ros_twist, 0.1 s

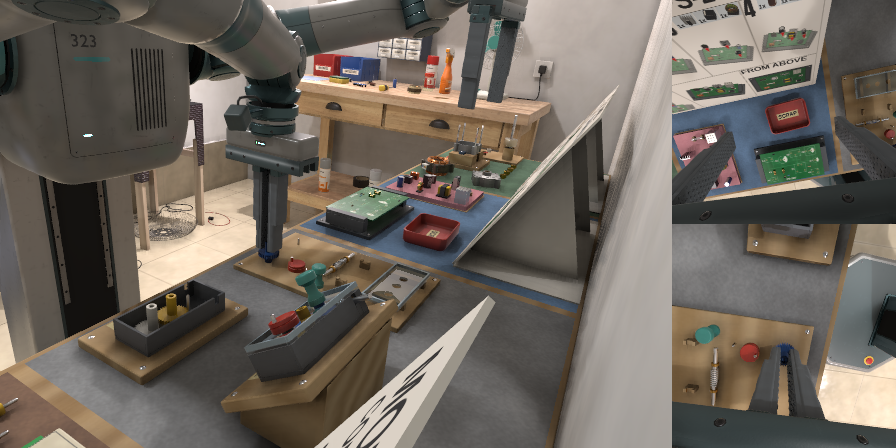R 388 51 44, 0 0 -100, -100 -7 0, 10. L 575 345 261, 0 0 -100, 0 -100 0, 128. Camera 820 -436 342, -50 78 -38, 82 57 8

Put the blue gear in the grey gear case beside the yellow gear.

right_twist: {linear: {x: -0.004, y: 0.005, z: 0.072}, angular: {x: 0.00, y: 0.00, z: 0.00}}
right_gripper: {position: 0.000}
left_twist: {linear: {x: 0.000, y: 0.000, z: 0.000}, angular: {x: 0.00, y: 0.00, z: 0.00}}
left_gripper: {position: 0.128}
